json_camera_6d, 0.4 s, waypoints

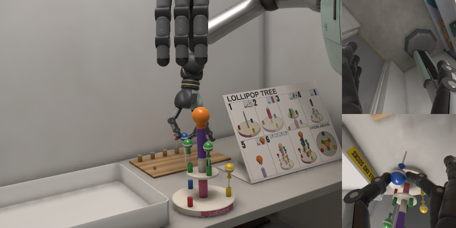R 44 68 1467, -11 99 -5, 95 12 29, 19, tips 0 -20 144, 23 78 145, 0 17 145, -23 87 142. L 24 -91 622, 5 97 23, 15 -24 96, 126, tips 0 76 145, 23 -74 147, 0 -74 147, -23 -74 147. Base. Camera 562, -4 -97 -23
{"right": {"position": [0.044, 0.068, 1.467], "rotation": [-0.292, 0.015, 0.956, 0.950, 0.122, 0.288], "gripper": 0.019, "thumb": [0.000, -0.020, 0.144], "index": [0.023, 0.078, 0.145], "middle": [0.000, 0.017, 0.145], "ring": [-0.023, 0.087, 0.142]}, "left": {"position": [0.024, -0.091, 0.622], "rotation": [-0.987, 0.009, 0.160, 0.153, -0.236, 0.960], "gripper": 0.126, "thumb": [0.000, 0.076, 0.145], "index": [0.023, -0.074, 0.147], "middle": [0.000, -0.074, 0.147], "ring": [-0.023, -0.074, 0.147]}, "base": [0.000, 0.000, 0.000]}

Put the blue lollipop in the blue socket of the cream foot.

{"right": {"position": [0.044, 0.087, 1.385], "rotation": [-0.455, 0.051, 0.889, 0.889, 0.079, 0.451], "gripper": 0.004, "thumb": [0.000, 0.000, 0.135], "index": [0.023, 0.078, 0.145], "middle": [0.000, -0.013, 0.130], "ring": [-0.023, 0.089, 0.140]}, "left": {"position": [0.024, -0.091, 0.621], "rotation": [-0.987, 0.007, 0.160, 0.154, -0.237, 0.959], "gripper": 0.126, "thumb": [0.000, 0.076, 0.145], "index": [0.023, -0.074, 0.147], "middle": [0.000, -0.074, 0.147], "ring": [-0.023, -0.074, 0.147]}, "base": [0.000, 0.000, 0.000]}
